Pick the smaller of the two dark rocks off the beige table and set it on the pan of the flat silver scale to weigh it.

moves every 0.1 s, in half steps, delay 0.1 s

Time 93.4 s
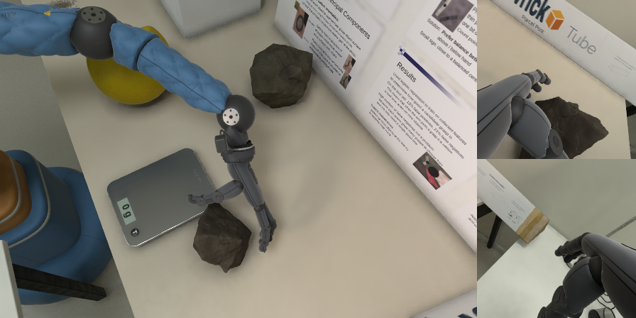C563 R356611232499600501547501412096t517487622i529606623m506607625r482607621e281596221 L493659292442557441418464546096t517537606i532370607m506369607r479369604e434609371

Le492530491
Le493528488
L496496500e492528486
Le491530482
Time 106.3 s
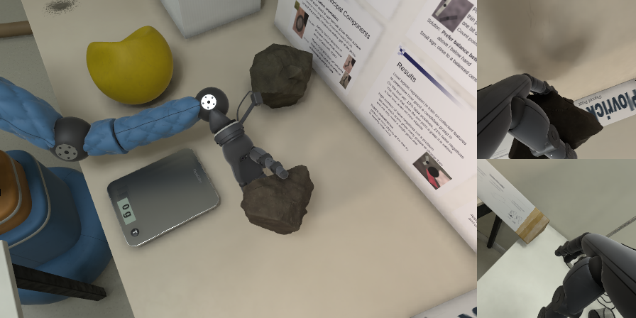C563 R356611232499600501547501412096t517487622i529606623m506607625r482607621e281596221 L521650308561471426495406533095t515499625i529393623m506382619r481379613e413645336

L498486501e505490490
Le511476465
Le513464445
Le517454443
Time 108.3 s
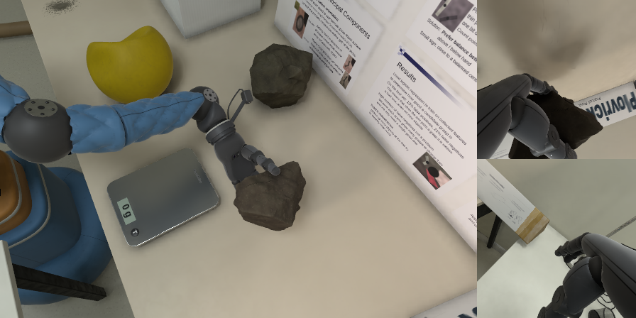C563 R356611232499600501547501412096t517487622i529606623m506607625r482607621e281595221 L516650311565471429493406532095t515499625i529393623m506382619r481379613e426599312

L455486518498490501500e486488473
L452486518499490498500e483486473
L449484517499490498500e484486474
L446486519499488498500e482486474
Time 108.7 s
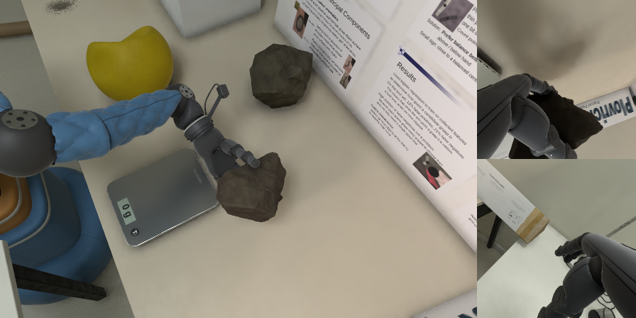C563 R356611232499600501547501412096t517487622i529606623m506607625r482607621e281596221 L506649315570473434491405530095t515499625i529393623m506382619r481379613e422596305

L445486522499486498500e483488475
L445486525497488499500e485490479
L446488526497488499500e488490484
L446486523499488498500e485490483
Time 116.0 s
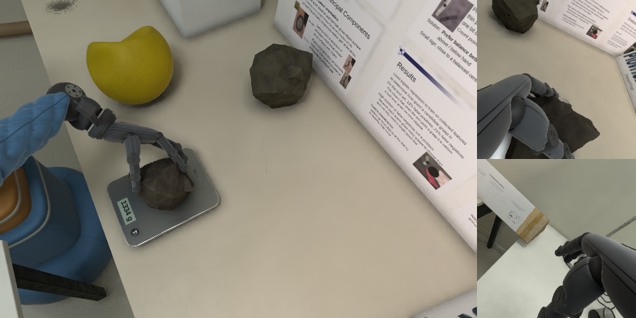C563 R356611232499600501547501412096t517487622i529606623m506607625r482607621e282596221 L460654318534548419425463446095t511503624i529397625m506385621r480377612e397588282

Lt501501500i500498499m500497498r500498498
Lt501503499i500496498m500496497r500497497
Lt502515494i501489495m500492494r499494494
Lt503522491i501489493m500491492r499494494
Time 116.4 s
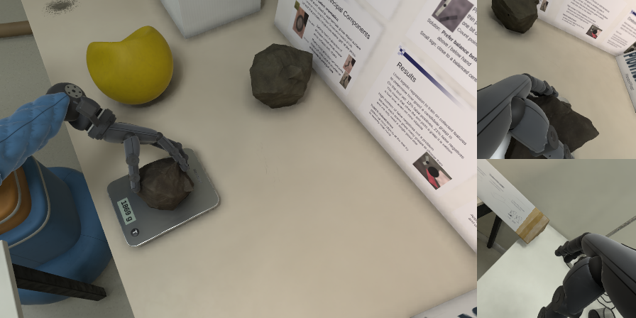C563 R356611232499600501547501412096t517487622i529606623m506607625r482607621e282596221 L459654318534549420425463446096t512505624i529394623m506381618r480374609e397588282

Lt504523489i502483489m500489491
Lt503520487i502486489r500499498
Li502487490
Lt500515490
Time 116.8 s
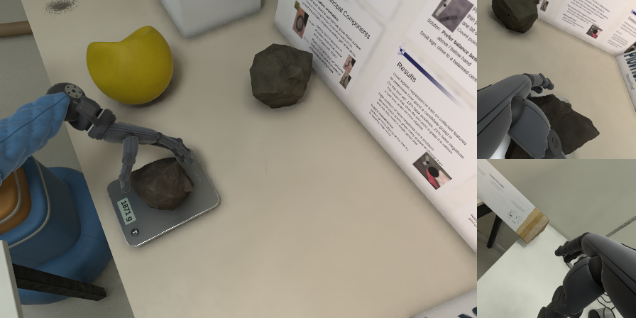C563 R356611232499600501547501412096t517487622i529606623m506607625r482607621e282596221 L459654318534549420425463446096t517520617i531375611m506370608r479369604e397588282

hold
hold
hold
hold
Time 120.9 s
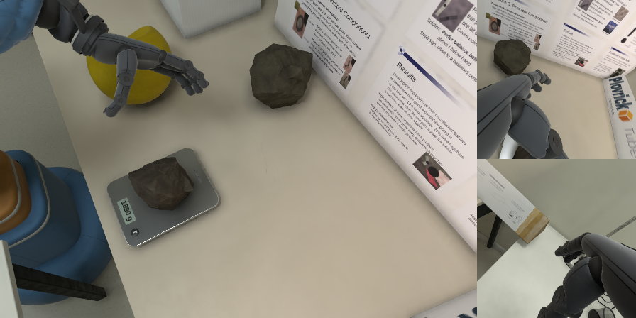C563 R356611232499600501547501412096t517487622i529606623m506607625r482607621e282596221 L470611331535550421425464445096t517537607i532370607m506369608r479369604e400554293

done
